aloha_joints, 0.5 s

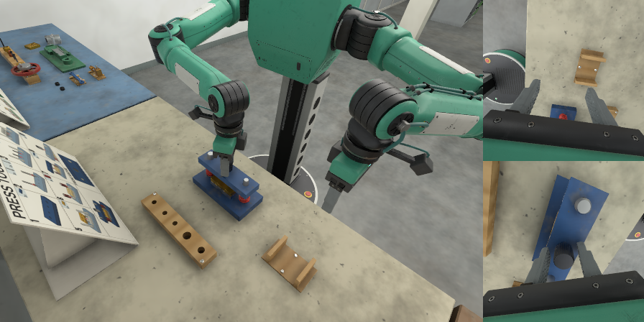R joints 82 -2 -85 72 -99 92 138, 600 132 114, 0 0 -100, -91 -43 0, 43. L joints 81 62 -69 96 87 -103 117, 591 420 212, 0 0 -100, 100 -10 0, 72. Torso joints 681. Camera 997 453 631, -59 -41 -70, -61 79 6
[1.419, 1.088, -1.205, 1.679, 1.518, -1.802, 2.043, 0.65, 1.438, -0.029, -1.478, 1.251, -1.730, 1.612, 2.401, 0.39, 0.681]

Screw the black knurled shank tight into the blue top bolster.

[1.419, 1.088, -1.205, 1.680, 1.518, -1.803, 2.044, 0.65, 1.454, -0.027, -1.503, 1.250, -1.702, 1.595, 1.786, 0.39, 0.681]
